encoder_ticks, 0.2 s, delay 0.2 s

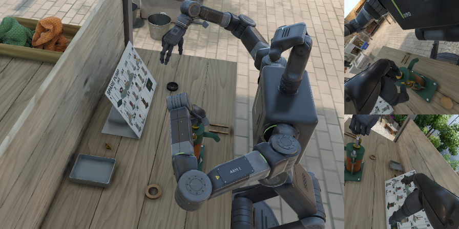R joints 87 71 -62 100 112 -76 -28, 450 -304 1105, 4 7 -100, 53 85 9, 96, tips 15 -12 123, 24 103 125, 7 106 125, -10 40 66, -21 39 60. L joints 91 39 -77 117 118 -74 -45, 309 49 1032, 3 1 -100, 52 85 2, 15, tips 17 -25 106, 17 -68 108, 6 -43 75, -10 -40 66, -21 -39 59. Torso joints 293. Base. Camera 318 943 2000, 6 -70 -71, -99 -15 6
3041,2859,1344,3180,3327,1181,1729,96,15,-12,123,24,103,125,7,106,125,-10,40,66,-21,39,60,3084,2496,1167,3378,3396,1205,1536,15,17,-25,106,17,-68,108,6,-43,75,-10,-40,66,-21,-39,59,293,0,0,2048

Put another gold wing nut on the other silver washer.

3041,2859,1344,3181,3326,1181,1730,96,15,-12,123,23,105,124,6,106,126,-10,41,65,-21,40,59,3085,2595,1187,3391,3393,1219,1585,15,17,-25,106,17,-68,108,6,-43,75,-10,-40,66,-21,-39,59,293,0,0,2048
